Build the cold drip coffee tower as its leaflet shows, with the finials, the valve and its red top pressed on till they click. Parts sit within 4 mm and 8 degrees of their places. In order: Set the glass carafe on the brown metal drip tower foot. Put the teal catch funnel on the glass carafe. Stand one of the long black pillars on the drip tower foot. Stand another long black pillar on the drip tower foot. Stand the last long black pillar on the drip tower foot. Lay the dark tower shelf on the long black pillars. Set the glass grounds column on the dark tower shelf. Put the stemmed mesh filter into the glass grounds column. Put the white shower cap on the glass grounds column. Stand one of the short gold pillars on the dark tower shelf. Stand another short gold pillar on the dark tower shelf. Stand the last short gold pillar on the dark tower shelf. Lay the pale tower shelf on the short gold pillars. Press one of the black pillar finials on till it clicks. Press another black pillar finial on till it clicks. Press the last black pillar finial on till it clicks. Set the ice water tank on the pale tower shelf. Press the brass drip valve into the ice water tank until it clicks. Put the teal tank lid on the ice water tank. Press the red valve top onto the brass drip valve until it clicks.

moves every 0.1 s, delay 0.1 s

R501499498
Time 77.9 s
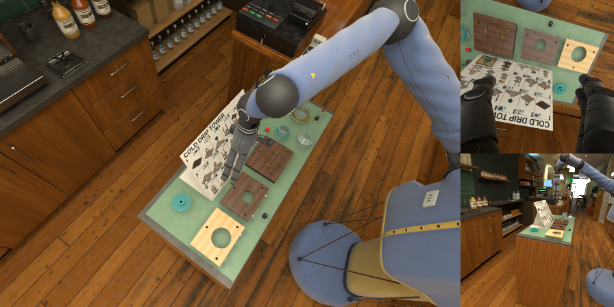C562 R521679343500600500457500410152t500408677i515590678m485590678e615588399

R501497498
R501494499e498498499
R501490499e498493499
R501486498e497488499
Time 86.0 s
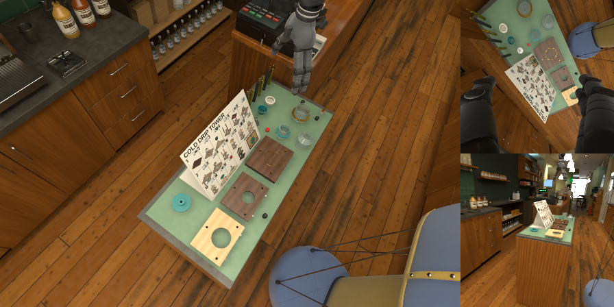C562 R558635404500600499536500407152t500408677i515590678m485590678e662518409

R533510539501486500500e531511512
R534510537501485500500e530510510
R534510537501485500500e530520514
R533510538501486500500e531527517
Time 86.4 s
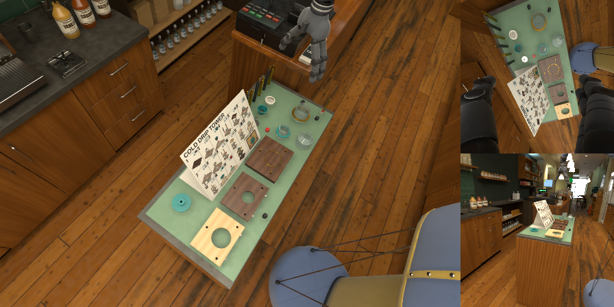C562 R573641422499600500557500418152t500408677i515590678m485590678e677524415

R534511539501486499500
R533511539501486499500
R530509534501487500500
R527508530501488500500e520510504
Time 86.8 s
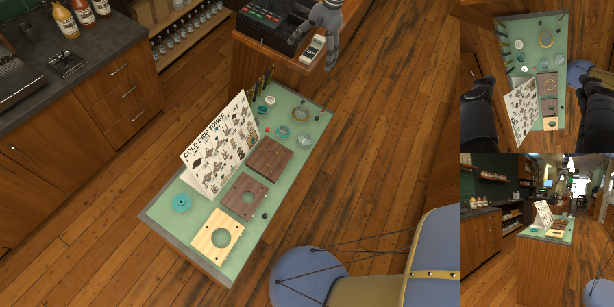C562 R589647440500600499573500432152t500408677i515590678m485590678e692533420

R522505523501491499500
R515503515501494499500e509511504
R506501506501497500500e504511504
R502500501e500506503
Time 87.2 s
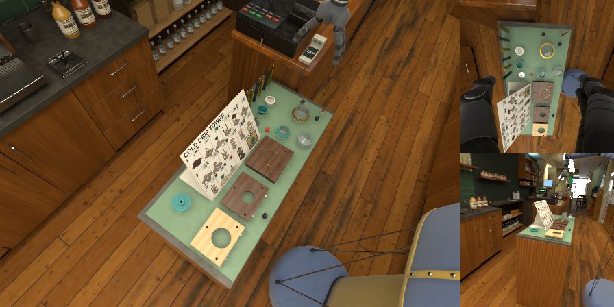C562 R597650449500600500581500442152t500408677i515590678m485590678e700537421

hold
hold
hold
hold
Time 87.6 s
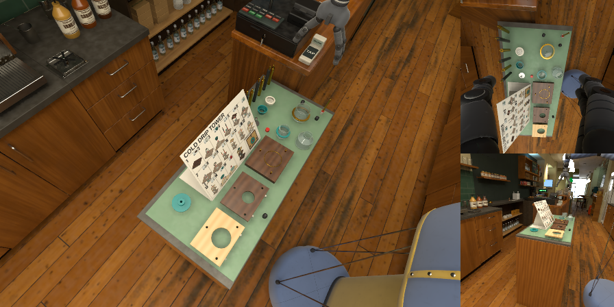C562 R597650449500600500582500442152t500408677i515590678m485590678e700537422

R501497498
R500496496
hold
hold
hold
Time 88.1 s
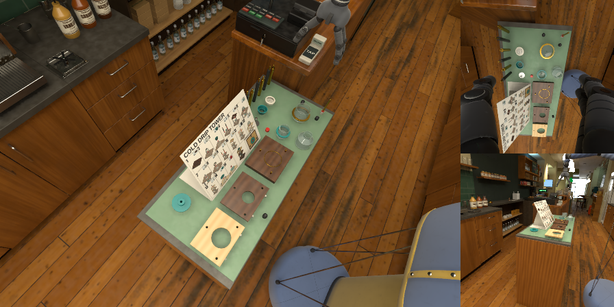C562 R597649449500600500581500442152t500408677i515590678m485590678e700537421

R503506494500501500500t500502501i500499501m500499501
R506515488500502500500t500507503i500494502m500494502
R508524482500504500500t500504501i500498501m500498501
R509531478500505500500t500510503i500492502m500492502e510530510
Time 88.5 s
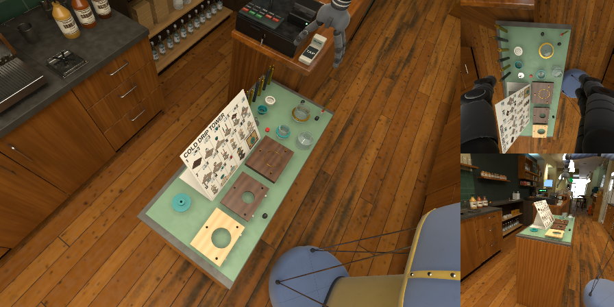C562 R598653447500600500581500441152t500410678i515589679m485589679e701539422

R511536475500506500500t500499498i500500499m500500499e511534511
R512538474500506500500t500504498i500495499m500495499e510527508
R511538473500506501500t500501499i500502499m500502499e508522506
R511538473499506501500t500510503i500493502m500493502e507520505
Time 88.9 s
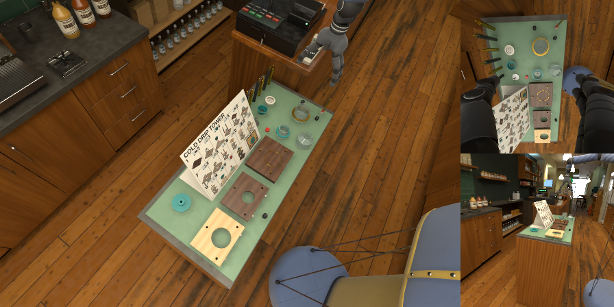C562 R603669437500600500575500434146t500415678i515584679m485584679e705550426

R512539473499506500500t500503499i500496499m500496499
R512538474499506500500t500508498i500491498m500491498
R512539474499506501500i500494498m500494498
R512538474500506501500t500506499i500491499m500491499e502518504
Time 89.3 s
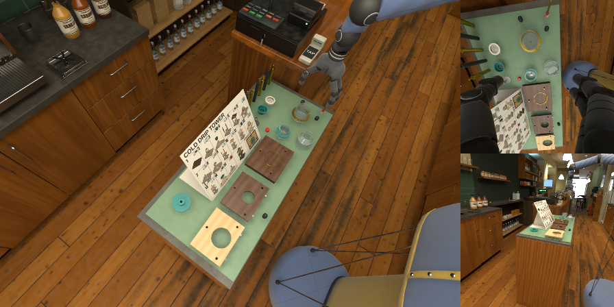C562 R607687425500600500568499427132t500423678i515577679m485577679e707559428

R512538474500506501500t500506500i500496500m500496500
R511539474500506501500t500506500i500492500m500492500
R510541477499506500500t500507500i500495500m500495500
R508541481499505500500e490519504
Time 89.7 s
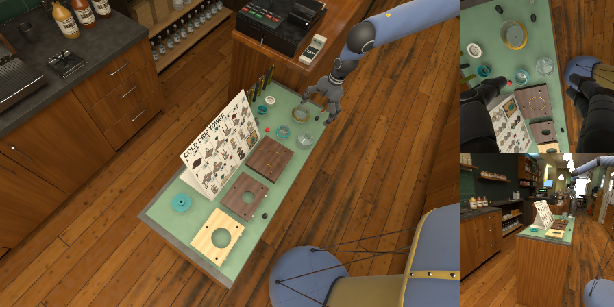C562 R612705415500600500561500421117t500431677i515570678m485570678e706567430

R505540487t500499500i500496500m500496500e490518504
R503536492500501501500t500499500e491519503
R502527495t500501500e500521503
R501518497t500505500i500495500m500495500e505524502
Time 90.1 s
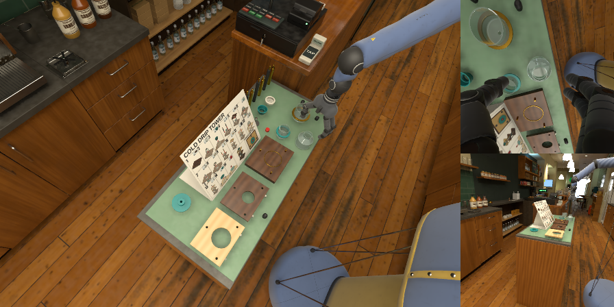C562 R615723409500600499557499418109t500433677i515564678m485564678e699574432

R501507499t500512500i500490500m500490500e506515501
R501501499t500501500i500498500m500498500
Ri500503500m500503500
Ri500506500m500506500
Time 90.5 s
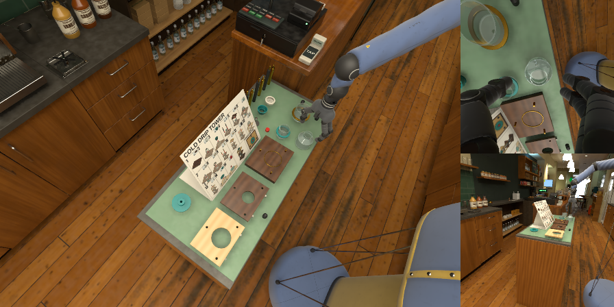C562 R615729409500600499557499418094t500441677i515557678m485557678e701580432

hold
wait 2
R500499499
hold
hold
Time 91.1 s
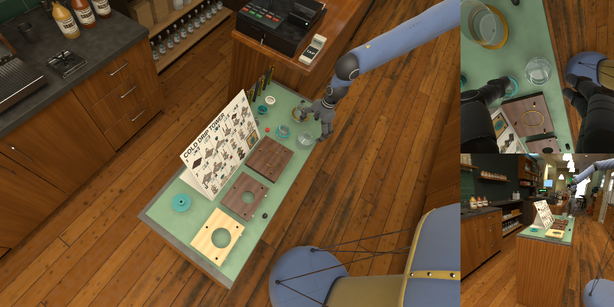C562 R615729409499600499557500418104t500436677i515563678m485563678e701580432

hold
R500505498e504510501
R501514497e503522501
R501520497501500500500e502526501
R500520497e503526501
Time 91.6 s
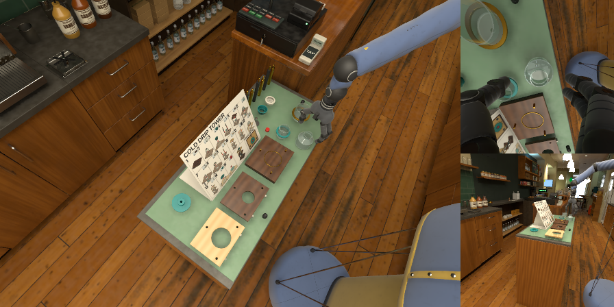C562 R615732408500600499557499418104t500436677i515563678m485563678e701585432

R500520498e504524501
R501520498e505523500
R501520498e504525499
R500519499e504523499
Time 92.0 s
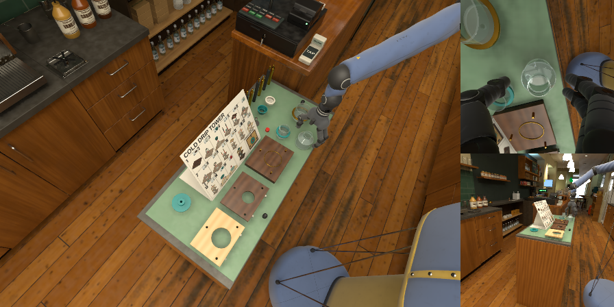C562 R615742408500600500557500418104t500436677i515563678m485563678e701595433

R500517498
R501513499
R500506498
hold
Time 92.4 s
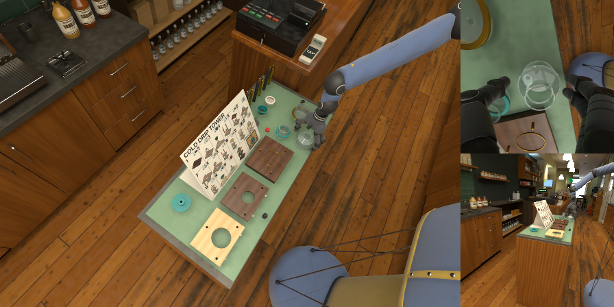C562 R615750408500600500557500418104t500436677i515563678m485563678e701602432

hold
Rt500507500i500496500m500496500
Rt500508500i500495500m500495500
hold
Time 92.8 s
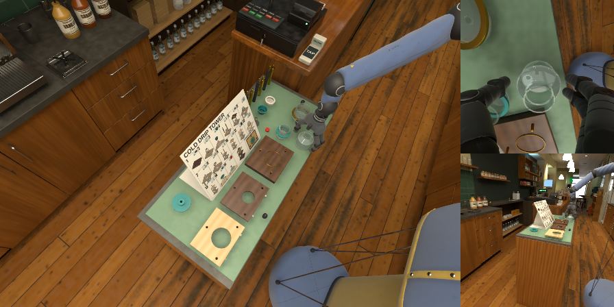C562 R615751408500600500557500418103t500437677i515562678m485562678e701603432

Rt500501500i500495500m500495500
Ri500495500m500495500
Ri500495500m500495500
Rt500501500i500495500m500495500
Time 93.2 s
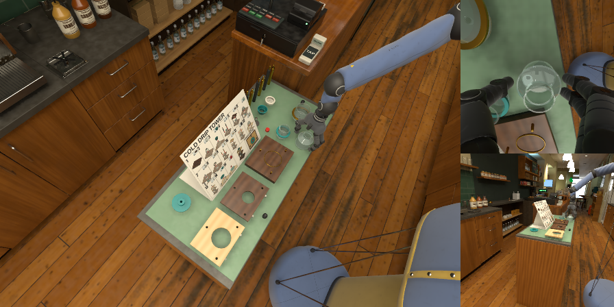C562 R615751408500600500557500418091t500442677i515556678m485556678e701602432

Rt500503500i500495500m500495500
Rt500504500i500495500m500495500
Ri500495500m500495500
Rt500504500i500495500m500495500
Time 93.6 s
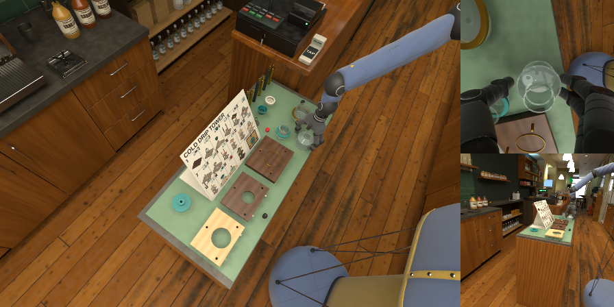C562 R615751408500600500557500418084t500444677i515551678m485551678e701602432

Rt500504500i500495500m500495500
Rt500504500i500495500m500501500
Rt500505500i500495500m500502500
Rt500505500i500500499
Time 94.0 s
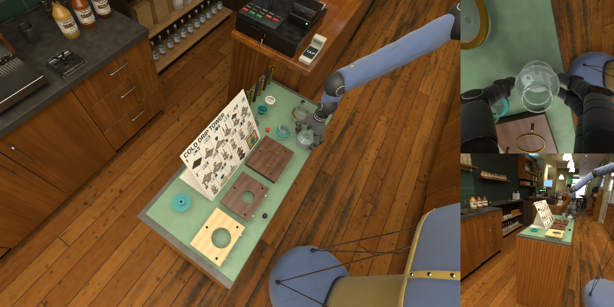C562 R615751408500600500557500418075t500449677i515546678m485548678e701602432

Rt500504499i500496499m500495499
Rt500509499i500492499m500490499
Rt500513498i500487499m500487499
Rm500489499
R500498499t500515498i500487499m500489499
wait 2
R500491499
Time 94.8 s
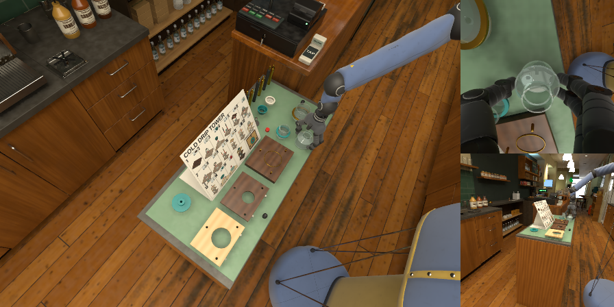C562 R615751408500600500557500418071t500451677i515544678m485545678e701603432

R500484499
R501481498
R501482498
R501488499
